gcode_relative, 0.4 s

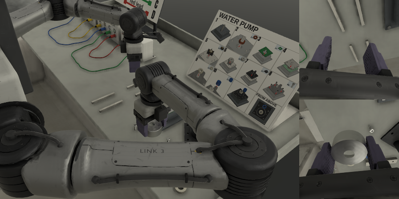R 391 -147 106, 0 0 -100, 100 2 0, 59. L 520 138 126, 0 1 -100, -50 -87 0, 61. Base. Camera 31 -610 687, 47 62 -64, 80 -59 1

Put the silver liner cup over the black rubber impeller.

T1 G91 G1 X77.6 Y64.1 Z24.3 A0.0 B0.0 C0.0 S48.9
T2 G91 G1 X0.3 Y0.3 Z-0.2
